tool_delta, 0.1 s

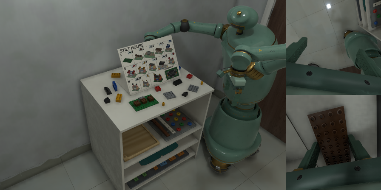R 62 912 1571, 0 100 0, -49 0 87, 63. L 422 671 874, 0 100 0, 0 0 100, 110. Base. Camera 926, 1 61 79, 100 -2 0

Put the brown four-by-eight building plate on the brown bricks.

R480497473500500500490 L500500500
